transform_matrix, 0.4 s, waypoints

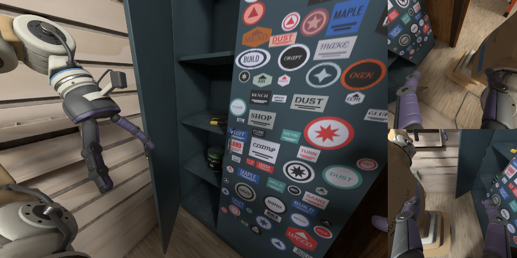R 274 -58 1076, 5 84 -53, 100 -8 -3, 126, tips 0 -74 146, 0 74 147. L 201 286 1098, 21 -54 -82, -83 -53 13, 126, tips 0 75 146, 0 -74 147. Camera 111 59 1245, 72 59 -37, 63 -77 0
right matrix: 0.069 0.996 0.054 0.274 0.530 -0.082 0.844 -0.058 0.845 -0.030 -0.534 1.076; gripper: 0.126; thumb: 0.000 -0.074 0.146; index: 0.000 0.074 0.147
left matrix: 0.509 -0.834 0.213 0.201 -0.652 -0.535 -0.538 0.286 0.563 0.135 -0.816 1.098; gripper: 0.126; thumb: 0.000 0.075 0.146; index: 0.000 -0.074 0.147

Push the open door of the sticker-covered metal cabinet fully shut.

right matrix: 0.069 0.996 0.054 0.274 0.530 -0.083 0.844 -0.058 0.845 -0.029 -0.533 1.076
left matrix: 0.709 -0.490 0.506 0.254 -0.361 -0.870 -0.336 0.384 0.605 0.056 -0.794 1.132
